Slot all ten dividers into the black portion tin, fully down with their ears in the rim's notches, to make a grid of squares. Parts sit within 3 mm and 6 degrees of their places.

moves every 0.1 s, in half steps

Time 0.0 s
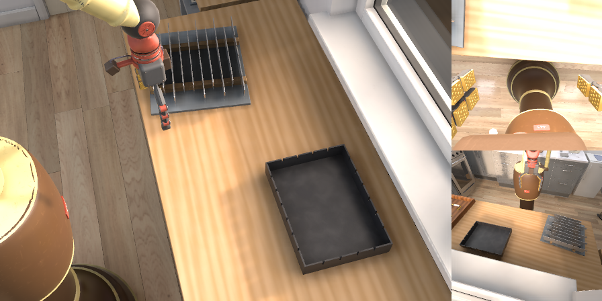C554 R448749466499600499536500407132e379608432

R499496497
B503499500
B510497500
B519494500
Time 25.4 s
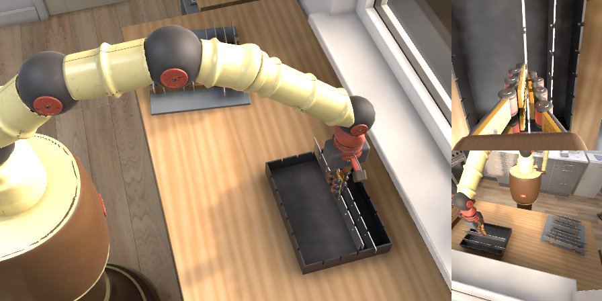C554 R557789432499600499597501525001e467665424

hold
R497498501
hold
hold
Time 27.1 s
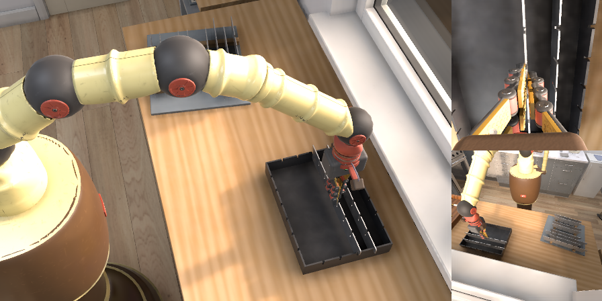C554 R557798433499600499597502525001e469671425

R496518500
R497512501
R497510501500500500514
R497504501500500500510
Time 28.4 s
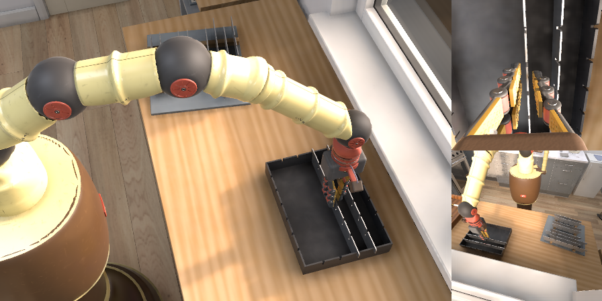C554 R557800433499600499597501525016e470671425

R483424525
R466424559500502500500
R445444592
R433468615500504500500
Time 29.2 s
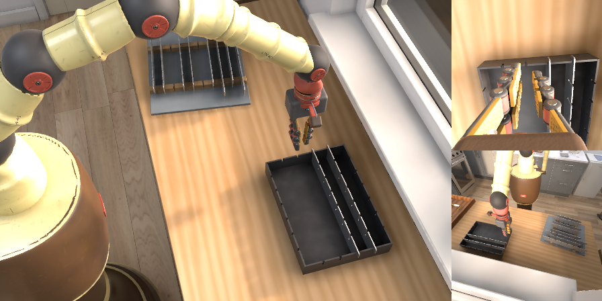C554 R536786470499600499598501522016e456653443

R430496618502504501500
R430496618502504501500
R430498618502504501500
R432496617502504501500
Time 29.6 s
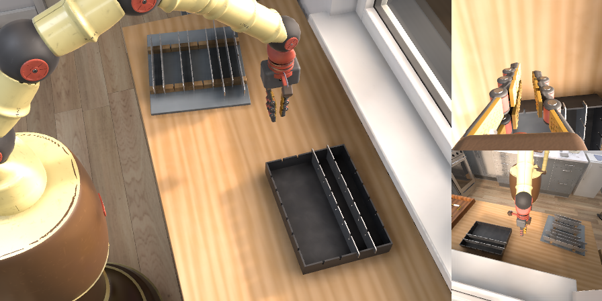C554 R522786495500600499598500518016e449650456

R432496617502504501500
R432496617
R430496616502504501500
R430494616
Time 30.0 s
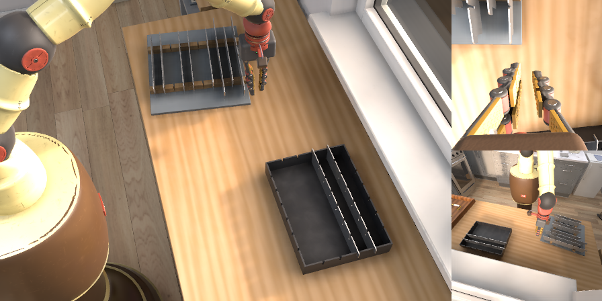C554 R508786519500600499599500516016e442650468

R430496616502504501500
R432496617
R432498617502504501500
R430496616502504501500
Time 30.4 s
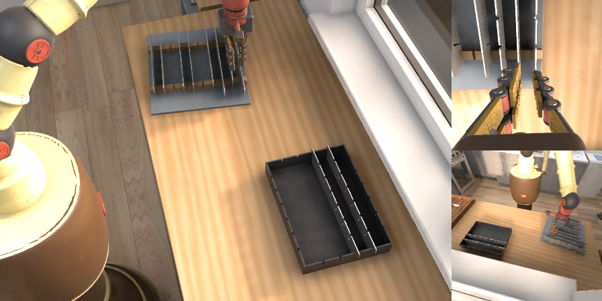C554 R495786543500600498599500513016e434654481

R432500612502504501500
R439504600
R450514581502502501500
R467518551
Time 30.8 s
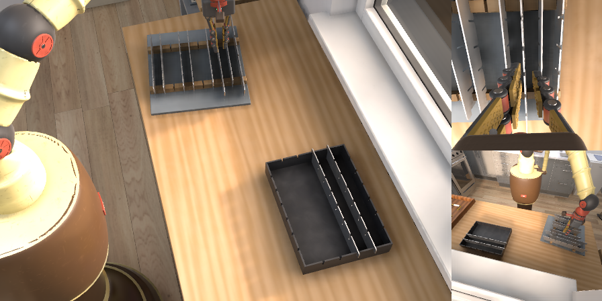C554 R483788563500600498599501511016e428660492

R485518524503502499500
R494512504
hold
hold
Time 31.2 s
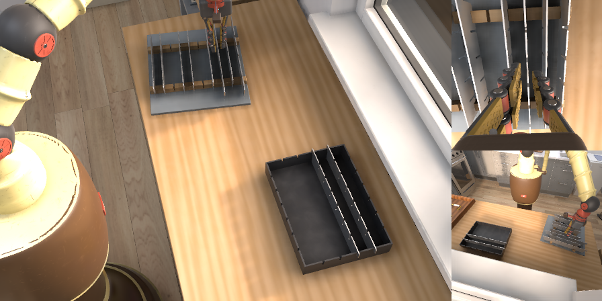C554 R482791565500600499599500511016e427663494

hold
hold
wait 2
R502496494
hold
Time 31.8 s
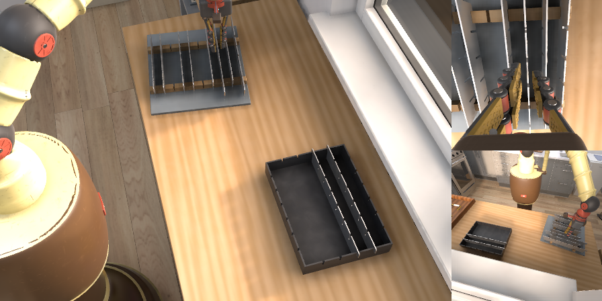C554 R482791565500600499599500511016e428663494

hold
hold
R497504497
R497514497
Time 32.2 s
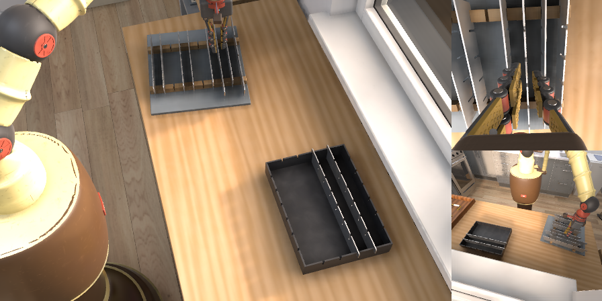C554 R483792565500600499599500511016e428663494

R499530497
R501536498
R499534497
R498524495
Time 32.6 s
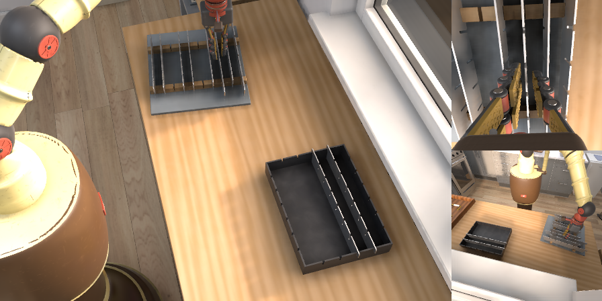C554 R483799565500600499599500511016e429668496

hold
hold
R499494497
R499498497500500500484
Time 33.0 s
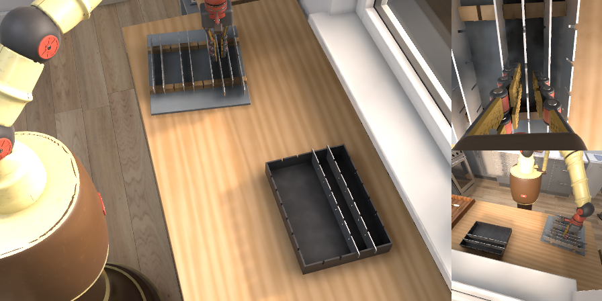C554 R483800564500600499599500511016e429669496

hold
hold
hold
hold
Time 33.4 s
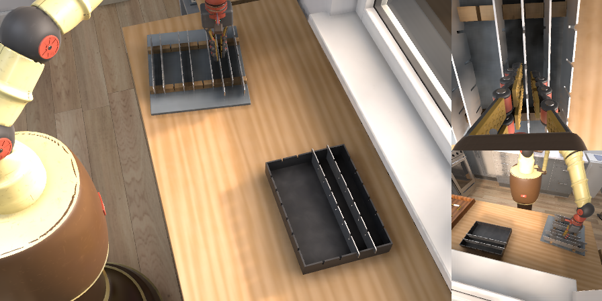C554 R483800564500600499599500511011e429669496

hold
hold
hold
hold
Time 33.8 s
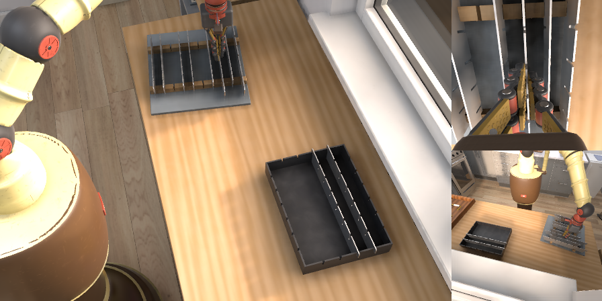C554 R483800564500600499599500511002e429669496

hold
hold
R499494497
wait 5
R497494497
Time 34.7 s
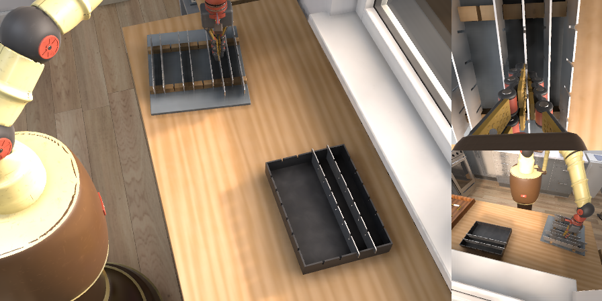C554 R483800564500600499599500511001e429669496

hold
hold
hold
R499482497
R499464497
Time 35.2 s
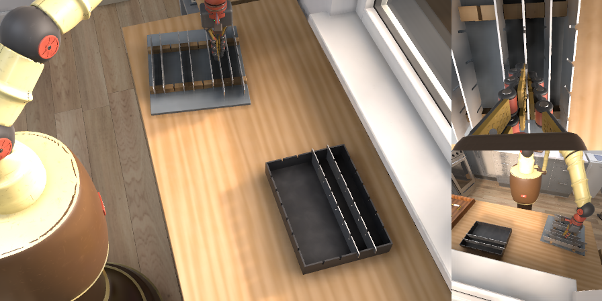C554 R482800564500600499599500511001e429669496

R499434497
R500414489
R515406461
R532420425499498502500
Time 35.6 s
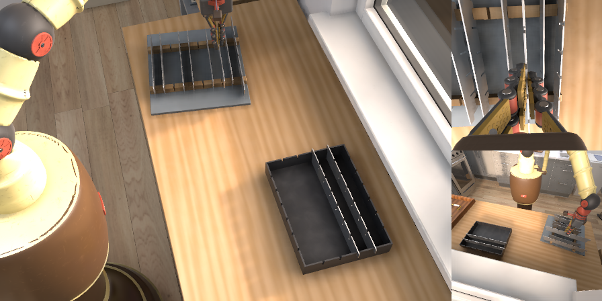C554 R483787564500600500599500511001e427658491

R550448393499496502500
R558476375499496502500
R562494368500496500500
R561496369498496499500
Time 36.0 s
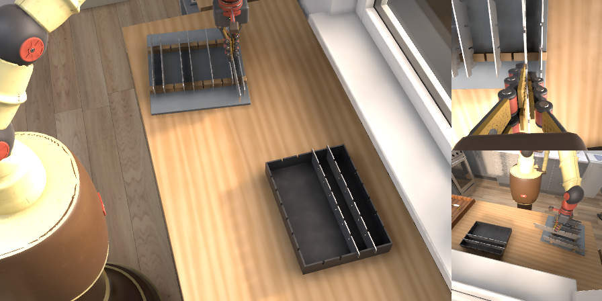C554 R493779542499600500599501513001e432648478

R558496370498496499500
R558496370498496499500
R559496369498496499500
R562496368498496499500
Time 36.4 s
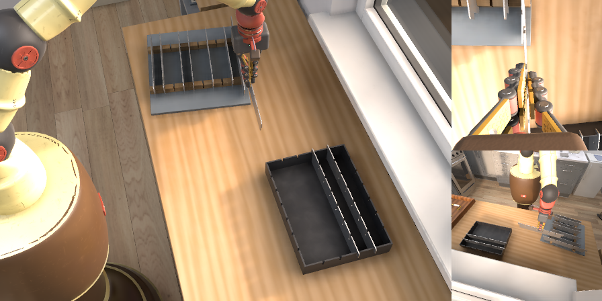C554 R505779517500600500599500516001e438644465

R561496369498496499500
R561496369498496499500
R559494369
R559496369498496499500
